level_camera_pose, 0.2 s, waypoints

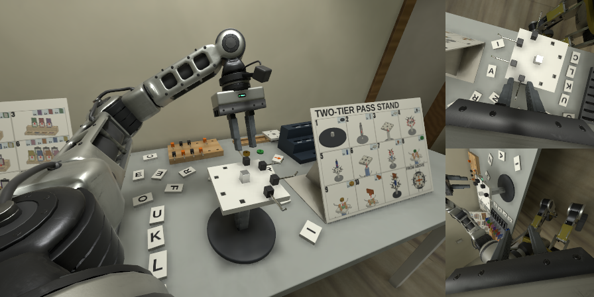R 268 144 5, -59 71 39, 59 71 -39, 36. L 52 191 366, 18 93 -33, -93 5 -35, 26. Base. Head 48 29. Camera 1156, 0 49 87, 100 0 0
R567536251441571539559571461036 L513548342518593467407505465026 B500500500 E500500

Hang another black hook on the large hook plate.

R567536251441571540559571461036 L510543352536588468414518451026
